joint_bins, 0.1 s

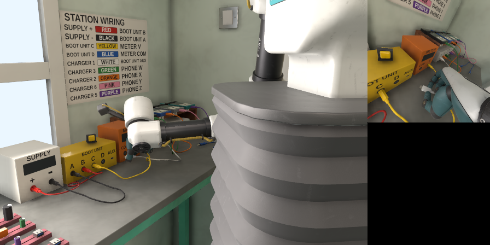R joints -10 19 97 -27 -87 115, 323 -470 36, 24 -17 -96, -26 -96 10, 2, tips 19 34 105, 19 58 109, 7 45 64, -10 43 57, -22 41 51. Torso joints 433. Base. Camera 243 431 361, -9 -97 -23, -100 9 0

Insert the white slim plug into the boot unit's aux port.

130 128 126 128 127 129 0 128 128 128 128 128 128 128 128 128 128 128 128 128 128 128 128 128 128 128
